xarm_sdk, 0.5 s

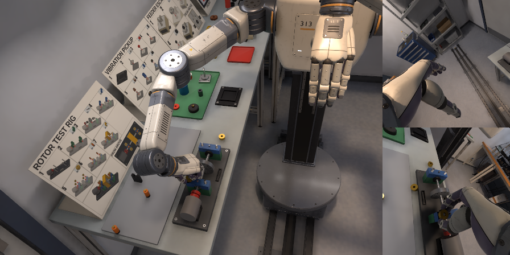R 564 -349 95, 0 0 -100, -79 61 0, 21, tips 15 27 124, 24 63 125, 7 62 125, -10 40 66, -21 39 60. L 508 -7 487, 0 0 -100, -100 0 0, 96, tips 15 12 123, 21 -106 124, 4 -106 125, -13 -107 122, -28 -104 102. Base. Camera 1068 -37 948, -61 -32 -73, -30 94 -16
right.set_servo_cartesian([564.0, -349.0, 95.1, 180.0, -0.1, -127.5])
right.set_gripper_position(187)
right.move_thumb(15.2, 26.7, 124.3)
right.move_index(23.9, 63.3, 125.3)
right.move_middle(6.7, 62.2, 125.2)
right.move_ring(-10.1, 39.8, 66.2)
right.move_little(-21.2, 38.8, 59.8)
left.set_servo_cartesian([507.8, -6.9, 486.9, 180.0, 0.0, -90.0])
left.set_gripper_position(850)
left.move_thumb(15.0, 12.0, 123.1)
left.move_index(21.1, -105.7, 124.2)
left.move_middle(4.0, -106.2, 125.3)
left.move_ring(-12.6, -106.9, 121.5)
left.move_little(-28.2, -104.4, 102.2)
base.move(0.0, 0.0, 0.0)

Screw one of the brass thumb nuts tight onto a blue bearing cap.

right.set_servo_cartesian([564.3, -350.2, 94.9, 180.3, 0.3, -173.4])
right.set_gripper_position(20)
right.move_thumb(17.1, 46.2, 118.3)
right.move_index(22.5, 51.3, 121.8)
right.move_middle(6.0, 50.8, 121.3)
right.move_ring(-10.1, 40.8, 64.2)
right.move_little(-21.2, 38.8, 57.8)
left.set_servo_cartesian([507.7, -6.9, 486.9, 180.0, 0.0, -90.0])
base.move(0.1, 0.0, 0.0)
